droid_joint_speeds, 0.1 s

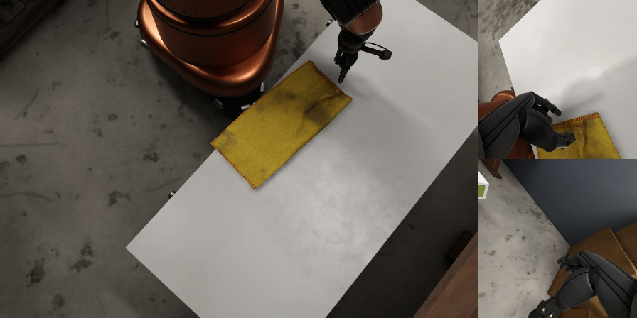R joints -9 47 -19 134 4 -37 -10, 427 -168 709, -1 0 -100, 100 0 -1, 81, tips 13 -10 103, 18 89 104, 3 90 105, -11 90 102. L joints 68 69 -32 109 116 30 11, 21 489 500, 57 20 -79, 72 33 61, 21, tips 13 -16 105, 12 -63 105, 5 -36 62, -8 -34 56. Torso joints 14. Camera 595 685 1678, -18 -20 -96, -66 75 -3

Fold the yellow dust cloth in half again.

[0.00, 0.00, 0.00, -0.01, 0.00, 0.01, 0.00, 0.00, 0.000, 0.000, 0.000, 0.000, 0.000, 0.000, 0.000, 0.000, 0.000, 0.000, 0.000, 0.000, 0.29, 0.18, -0.14, -0.40, -0.41, 0.68, -0.80, 0.74, 0.000, 0.000, 0.000, 0.000, 0.000, 0.000, 0.000, 0.000, 0.000, 0.000, 0.000, 0.000, 0.000]
